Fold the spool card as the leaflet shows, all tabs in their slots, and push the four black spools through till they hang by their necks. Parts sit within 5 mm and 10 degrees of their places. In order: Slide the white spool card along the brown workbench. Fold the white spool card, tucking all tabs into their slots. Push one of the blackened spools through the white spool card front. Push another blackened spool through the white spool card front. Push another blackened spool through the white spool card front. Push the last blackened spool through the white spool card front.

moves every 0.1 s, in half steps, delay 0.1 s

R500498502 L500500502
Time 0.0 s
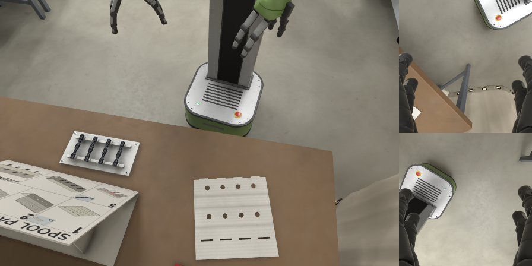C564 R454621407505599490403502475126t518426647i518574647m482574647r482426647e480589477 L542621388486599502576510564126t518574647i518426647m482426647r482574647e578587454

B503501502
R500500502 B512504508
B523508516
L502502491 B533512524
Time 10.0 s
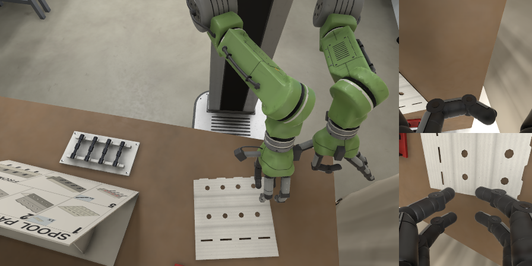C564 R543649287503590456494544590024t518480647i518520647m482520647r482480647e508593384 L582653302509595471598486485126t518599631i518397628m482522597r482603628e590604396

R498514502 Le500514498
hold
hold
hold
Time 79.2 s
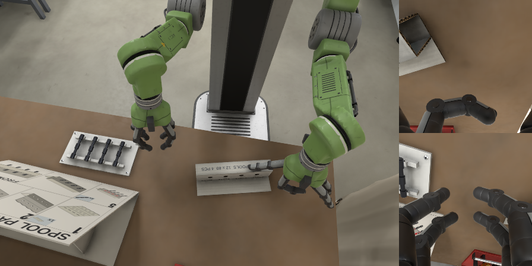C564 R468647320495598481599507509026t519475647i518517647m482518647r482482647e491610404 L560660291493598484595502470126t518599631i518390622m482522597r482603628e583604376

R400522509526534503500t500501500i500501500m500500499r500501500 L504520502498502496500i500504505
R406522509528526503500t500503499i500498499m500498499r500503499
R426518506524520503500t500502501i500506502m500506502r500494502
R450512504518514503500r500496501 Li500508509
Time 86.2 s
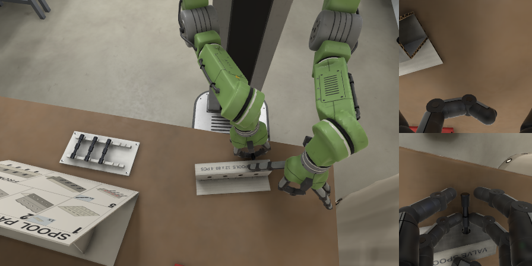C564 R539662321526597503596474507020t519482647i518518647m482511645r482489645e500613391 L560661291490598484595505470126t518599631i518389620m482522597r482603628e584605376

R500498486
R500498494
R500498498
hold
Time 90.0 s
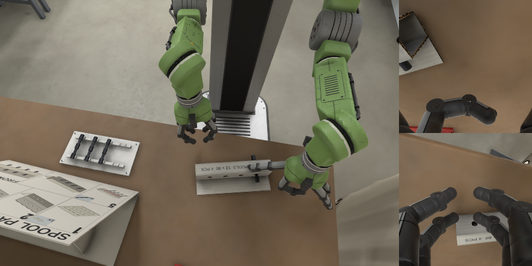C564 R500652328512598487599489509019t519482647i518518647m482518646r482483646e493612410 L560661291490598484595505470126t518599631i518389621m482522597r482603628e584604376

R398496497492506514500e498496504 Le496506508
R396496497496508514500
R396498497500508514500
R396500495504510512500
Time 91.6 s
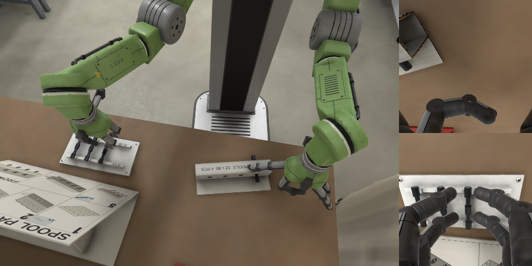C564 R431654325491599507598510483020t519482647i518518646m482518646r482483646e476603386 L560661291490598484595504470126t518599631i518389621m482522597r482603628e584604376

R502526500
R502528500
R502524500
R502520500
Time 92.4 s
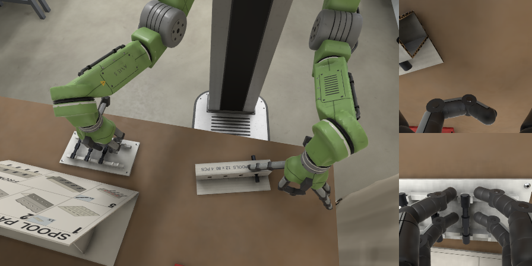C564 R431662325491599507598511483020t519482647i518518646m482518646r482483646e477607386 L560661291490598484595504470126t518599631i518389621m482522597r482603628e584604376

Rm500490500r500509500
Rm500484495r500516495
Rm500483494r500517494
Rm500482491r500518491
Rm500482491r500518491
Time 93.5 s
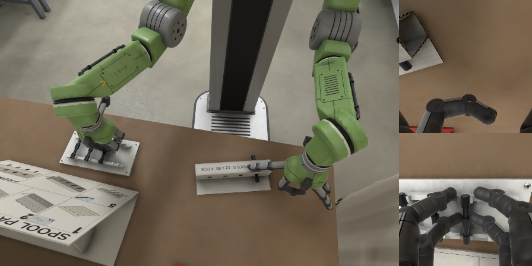C564 R431662325491599507598511483020t519482647i518518646m482511645r482489645e477607386 L560661291490598484595504470126t518599631i518389621m482522597r482603628e584604376

R534458503492494498500
R566468506486488498500
R588480509480484497500
R600492509478482495500
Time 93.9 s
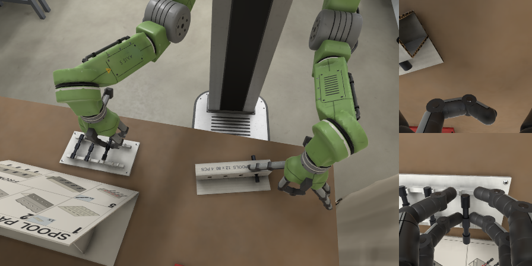C564 R438654325491600500599509487020t519482647i518518646m482511645r482489645e481606391 L560661291490598484595505470126t518599631i518389621m482522597r482603628e584604376

R602498507480482493500
R602500507482484491500
R602504509486486490500
R602506509492488490500
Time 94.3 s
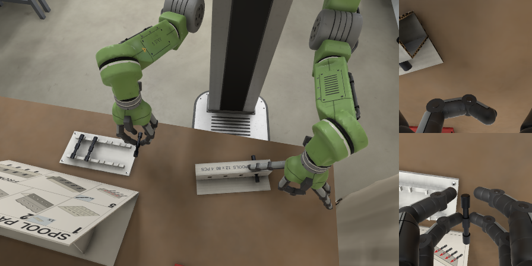C564 R460653326496599484600504499020t519482647i518518646m482511645r482489645e490611405 L560661291491598484595504470126t518599631i518389621m482522597r482603628e584604376

R602508509496490488500
R602510509500492488500
R600514511506494486500
R600514511511496484500
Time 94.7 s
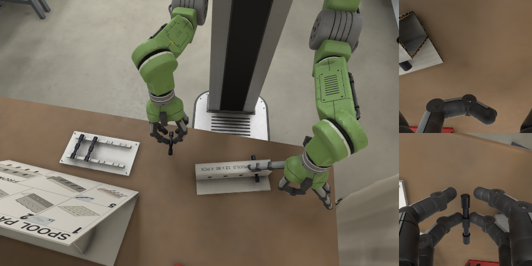C564 R483654328504598481600497507020t519482647i518518646m482511645r482489645e493613413 L560661291490598484595504470126t518599631i518389621m482522597r482603628e584604376

R600514511513496484500
R600516513513498484500
R600518511515498484500
R598516509515498484500
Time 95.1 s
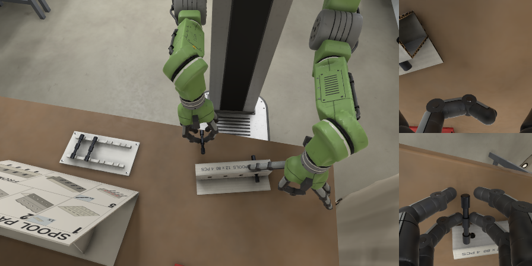C564 R505658331515598489599486508020t519482647i518518646m482511645r482489645e493614412 L560661291490598484595505470126t518599631i518389621m482522597r482603628e584604376

R592516505515498484500
R578514498512498488500
R551512484508500492500
R525508473
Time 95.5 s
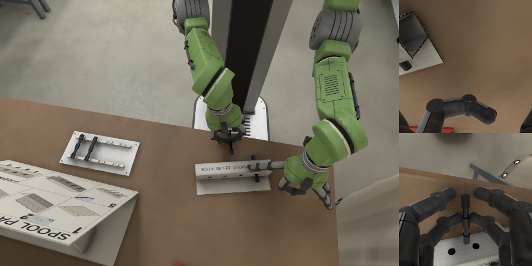C564 R523661332523597499597477508020t519482647i518518646m482511645r482489645e495615406 L560661291490598484595504470126t518599631i518389621m482522597r482603628e584604376

R509502480500500496500
R500500494
hold
hold
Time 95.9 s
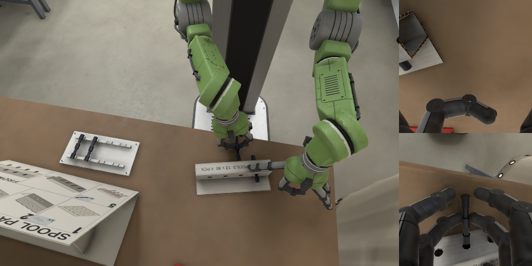C564 R528662328526597502596474508020t519482647i518518646m482511645r482489645e496615401 L560661291490598484595505470126t518599631i518389621m482522597r482603628e584604376

R500498490502500500500
R503496478506498500500
R503496470
R503498466
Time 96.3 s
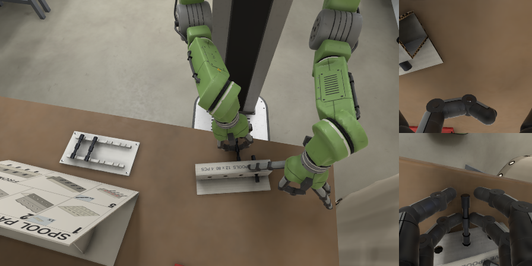C564 R528662327526596503596474508020t519482647i518518646m482511645r482489645e496614398 L560661291491598484595504470126t518599631i518389621m482522597r482603628e584604376

R503500470
R503498474
R501498478
R501498482
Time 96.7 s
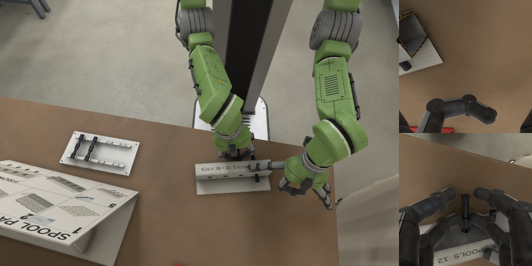C564 R528662319526596505596474508020t519482647i518518646m482511645r482489645e498613391 L560661291490598484595505470126t518599631i518389621m482522597r482603628e584604376

hold
hold
hold
R500500500m500486494r500513494
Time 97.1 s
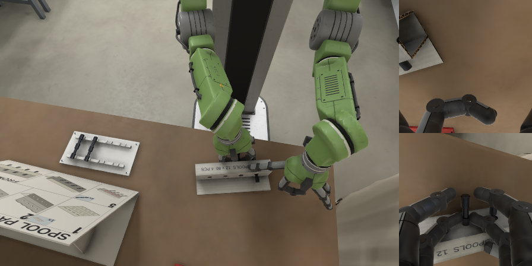C564 R528662317526596505596474508020t519482647i518518646m482511645r482489645e498613389 L560661291490598484595505470126t518599631i518389621m482522597r482603628e584604376

Rm500495498r500505498
Rm500501500r500499500
Rt500498500i500502500m500501500r500499500
Rt500497500i500503500m500501500r500498500
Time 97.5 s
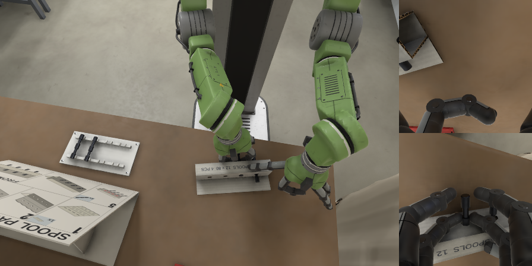C564 R528662317526596504596474508020t519482647i518518646m482512646r482488646e498613389 L560661291490598484595504470126t518599631i518389621m482522597r482603628e584604376

Rt500497500i500504500m500502500r500498500
Rt500498500m500503500r500497500
Ri500501500r500497500
Ri500499500r500497500
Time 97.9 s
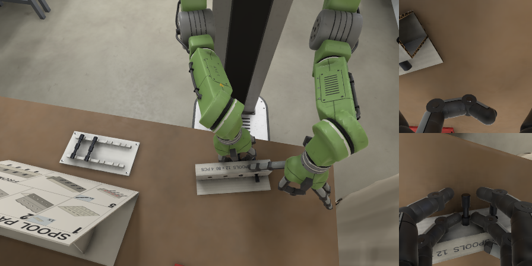C564 R528662317526596504596474508027t519479647i518522646m482515646r482486646e498613389 L560661291490598484595504470126t518599631i518389621m482522597r482603628e584604376

hold
R500500504r500498500
R499500520
R497500540m500501500r500498500
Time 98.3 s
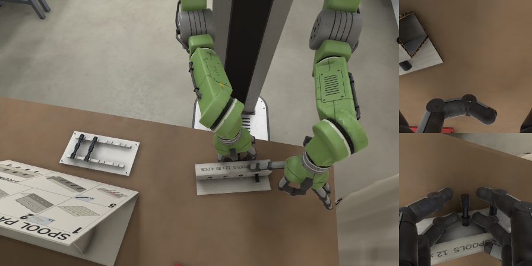C564 R528662317526596504596474508026t519478647i518521646m482516646r482483646e498613389 L560661291490598484595505470126t518599631i518389621m482522597r482603628e584604376

R492500550m500503500r500497501
R488502550m500504500r500497501
R477504529
R470508505r500498500
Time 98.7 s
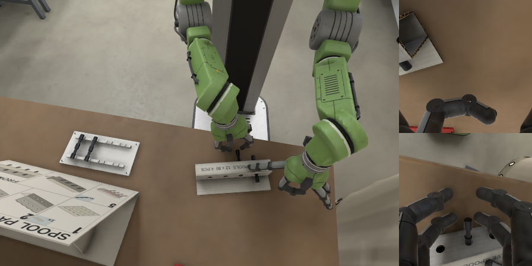C564 R526662327526596504596474508026t519478647i518521646m482519646r482481646e496615399 L560661291490598484595504470126t518599631i518389621m482522597r482603628e584604376

R480506485
R495502478r500499500
R501498478500500502500
R501498480
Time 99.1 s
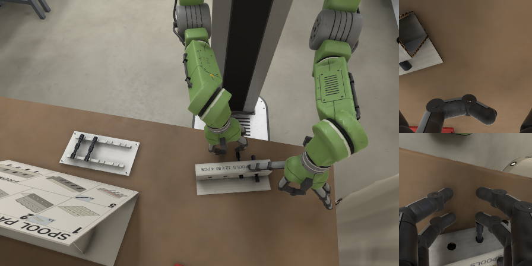C564 R523663324526596504596474508026t519478647i518521646m482520646r482479646e495614397 L560661291490598484595505470126t518599631i518389621m482522597r482603628e584604376

R500498488
hold
hold
R499488518t500504499i500498500m500498500r500502500
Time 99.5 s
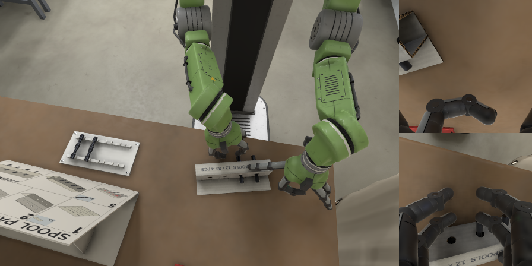C564 R523663322525597504596474508026t519478647i518521646m482520646r482479646e496614394 L560661291490598484595505470126t518599631i518389621m482522597r482603628e584604376

R495474532t500505499i500495499m500496499r500505499
R473462531496502504500t500511496i500485495m500486495r500515495
R447458522492502508500t500501500i500498500m500499500r500502500
R424468514486502510500i500503502m500503502r500497502
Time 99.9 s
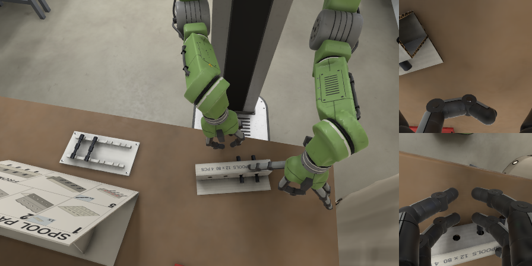C564 R520658327524597502597475507015t519484645i518515645m482516645r482485645e495613400 L560661291490598484595505470126t518599631i518389621m482522597r482603628e584604376

R406482505484502513500m500506503
R398490501483502515500t500498501i500503501
R398490501483502515500i500501500r500499500
R398490501485502516500
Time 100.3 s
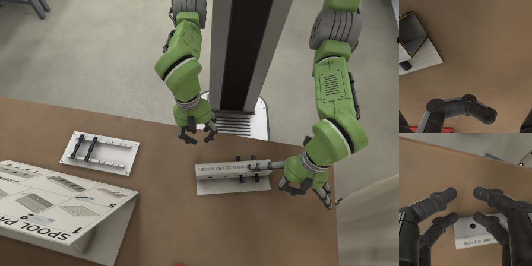C564 R498653328515598489599486508019t519482646i518518647m482518646r482482647e493612408 L560661291490598484595505470126t518599631i518389621m482522597r482603628e584604376

R398492501488504514500
R396496501492506514500
R398498501498508514500
R398498499502508512500
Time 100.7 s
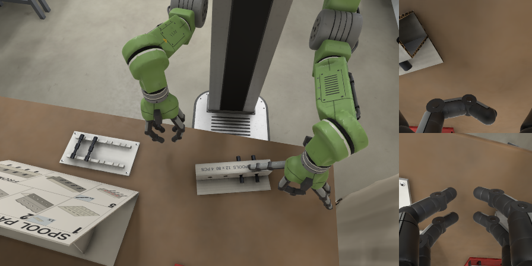C564 R478651328507598481600494506020t519482647i518518647m482518646r482482647e492613411 L560661291490598484595505470126t518599631i518389621m482522597r482603628e584604376

R396500497506510510500
R396502497510512510500
R398504497512514508500
R398506497516514509500
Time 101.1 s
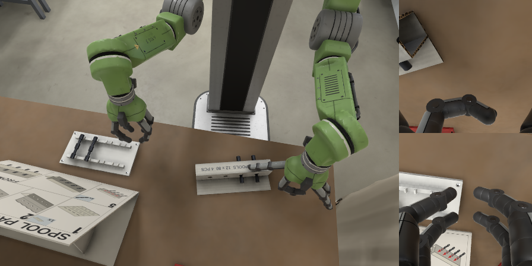C564 R452652327498599486600502498020t519482647i518518647m482518646r482482647e488611403 L560661291490598484595505470126t518599631i518389621m482522597r482603628e584604376

R396506497520514509500
R398506497520516507500
R406506497518516507500
R424504498514512506500
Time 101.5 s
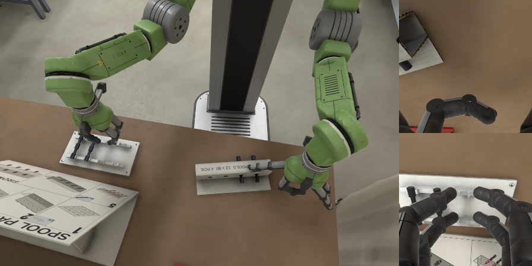C564 R432653327494600498599506489020t519482647i518518647m482518646r482482647e478607391 L560661291490598484595505470126t518599631i518389621m482522597r482603628e584604376

R448502498510508504500
R474500499
hold
R500498502500500502500
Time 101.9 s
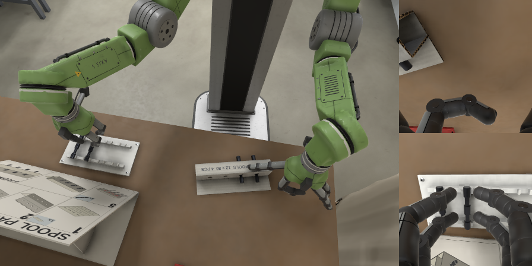C564 R420654326492599507598509483020t519482647i518518647m482518646r482482647e471604383 L560661291490598484595505470126t518599631i518389621m482522597r482603628e584604376

hold
R502500500
R502512500500500502500
R502524500
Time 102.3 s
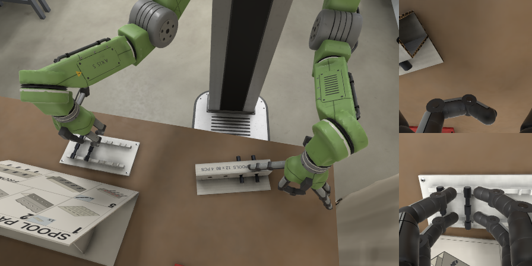C564 R420654326491599507598510483020t519482647i518518647m482518646r482482647e471604384 L560661291490598484595504470126t518599631i518389621m482522597r482603628e584604376

R502528500
R500524500
R502520502
R502516502
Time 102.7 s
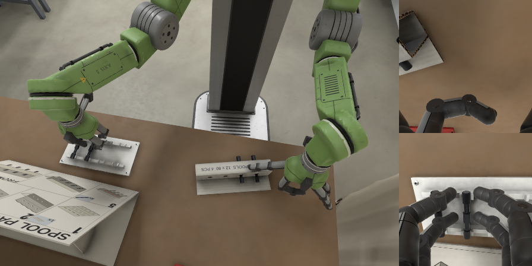C564 R420660326490599507598511483020t519482647i518518647m482518646r482482647e471606384 L560661291490598484595505470126t518599631i518389621m482522597r482603628e584604376

R502508500
hold
hold
hold
Rm500483494r500517494
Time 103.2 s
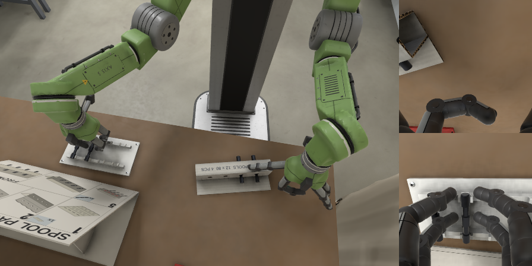C564 R420662326490599507598511483020t519482647i518518647m482518646r482482647e472607384 L560661291490598484595505470126t518599631i518389621m482522597r482603628e584604376

hold
Rm500484495r500516495
Rm500484493r500517493
Rm500483492r500517492
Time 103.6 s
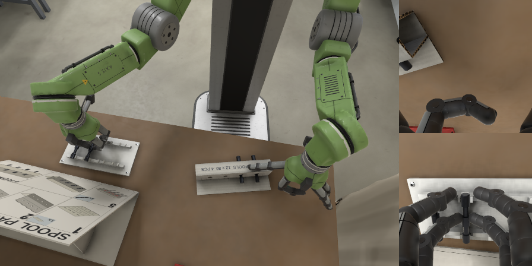C564 R420662326490599507598511483020t519482647i518518647m482511645r482489645e472607384 L560661291490598484595505470126t518599631i518389621m482522597r482603628e584604376

hold
hold
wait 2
R502478502
R506458502
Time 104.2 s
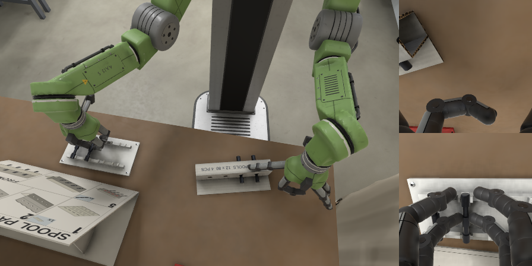C564 R420662327490599507598511483020t519482647i518518647m482511645r482489645e472607384 L560661291490598484595504470126t518599631i518389621m482522597r482603628e584604376

R532456501494496498500
R566468502488490496500
R588482505484486495500
R600492505482486495500
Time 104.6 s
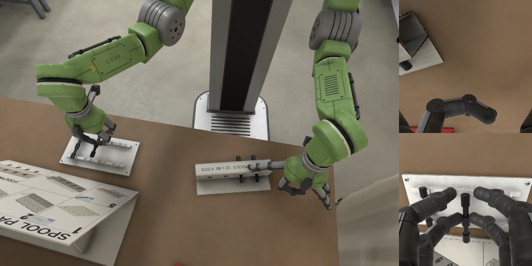C564 R427654326492600502599509486020t519482647i518518647m482511645r482489645e476607388 L560661291490598484595505470126t518599631i518389621m482522597r482603628e584604376

R604496503482486493500
R604498503482484491500
R602500503484486491500
R602504505488488492500
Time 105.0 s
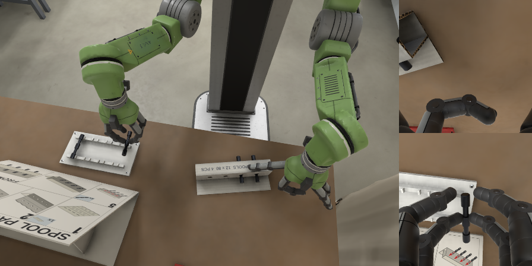C564 R452653327497599486600503497020t519482647i518518647m482511645r482489645e486611401 L560661291490598484595504470126t518599631i518389621m482522597r482603628e584604376

R604506507492488490500
R602506507496490488500
R602510507500492486500
R602512507504492486500
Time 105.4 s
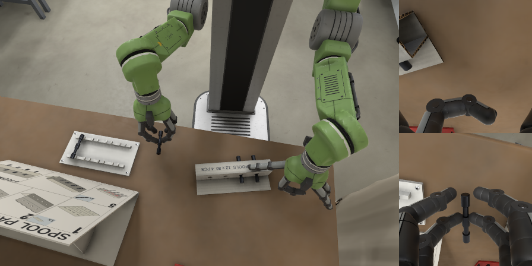C564 R474654328505598481600496505020t519482647i518518647m482511645r482489645e492614410 L560661291490598484595504470126t518599631i518389621m482522597r482603628e584604376

R600514509510494486500
R600516509515496484500
R600516509517496483500
R598518509519498483500
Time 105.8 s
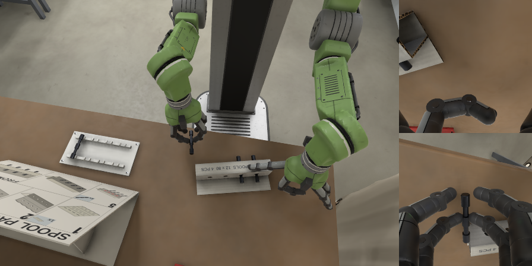C564 R497657330515598490599486508020t519482647i518518647m482511645r482489645e493615411 L560661291490598484595504470126t518599631i518389621m482522597r482603628e584604376

R590518505519498485500
R578516498516498487500
R551512484
R523508473504500496500
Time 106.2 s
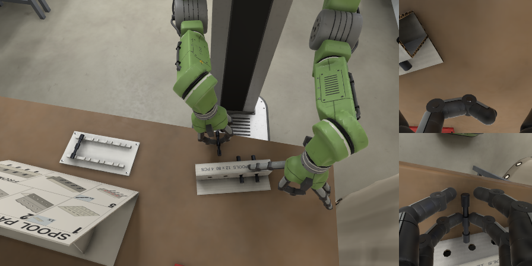C564 R514661331524597502597476507020t519482647i518518647m482511645r482489645e494616405 L560661291490598484595505470126t518599631i518389621m482522597r482603628e584604376

R509504480
hold
R500498500
hold
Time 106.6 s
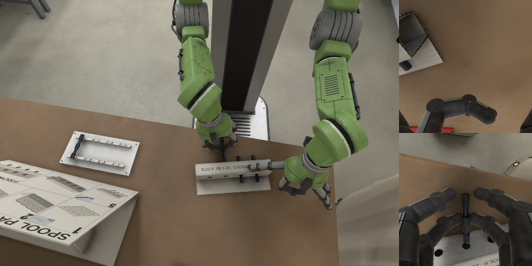C564 R517662327525597504596475507020t519482647i518518647m482511645r482489645e494616400 L560661291490598484595505470126t518599631i518389621m482522597r482603628e584604376

hold
R500498490500498500500
R499498478
R501498472502498500500
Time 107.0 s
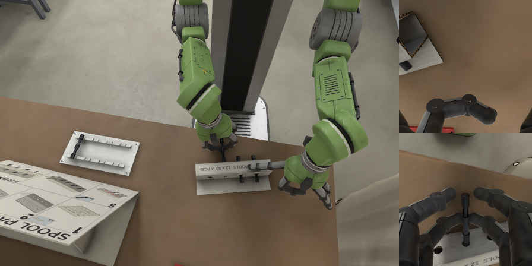C564 R517662326525597504596474508020t519482647i518518647m482511645r482489645e494615399 L560661291490598484595504470126t518599631i518389621m482522597r482603628e584604376

R503498470
R503498468
R503498472
R501498478
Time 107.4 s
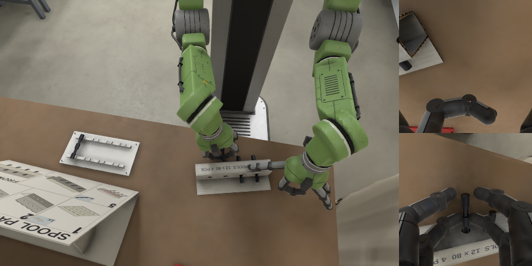C564 R517661319525597505596474508020t519482647i518518647m482511645r482489645e495614392 L560661291490598484595505470126t518599631i518389621m482522597r482603628e584604376

R501498484
R500498490
hold
hold
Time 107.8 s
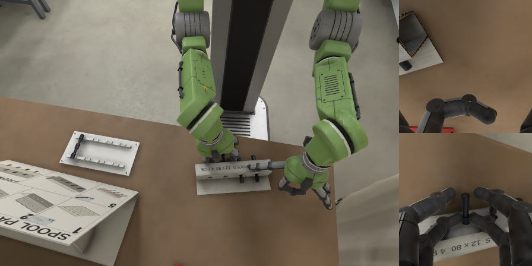C564 R517661316525597505596474508020t519482647i518518647m482511645r482489645e495613388 L560661291490598484595505470126t518599631i518389621m482522597r482603628e584604376

Rm500487494r500513494
Rm500496498r500504498
Rt500499500m500501500r500499500
Rt500498500i500502500m500501500r500499500
Rt500497500i500503500m500502500r500498500
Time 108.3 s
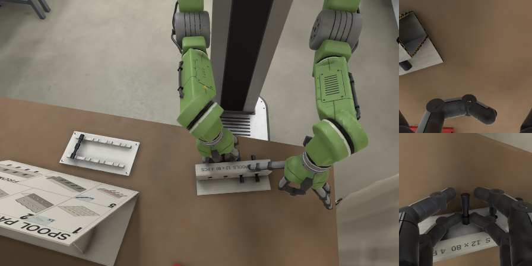C564 R517661316525597505596474508020t519482647i518518647m482513645r482487646e495613388 L560661291490598484595505470126t518599631i518389621m482522597r482603628e584604376

Rt500497500i500504500m500502500r500498500
Ri500502500m500502500r500497500
hold
R500500504
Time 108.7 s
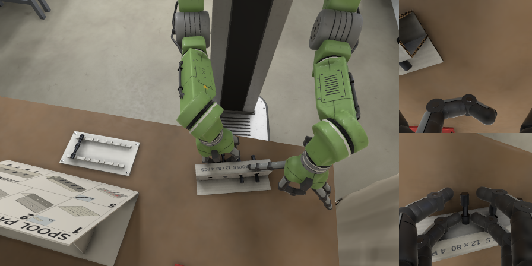C564 R517661316525597505596474508027t519478647i518521647m482514645r482486645e495613388 L560661291490598484595505470126t518599631i518389621m482522597r482603628e584604376

R499500520t500501500r500498500
R497500540m500503500r500497500
R492502550m500504501r500496501
R486504550m500505501
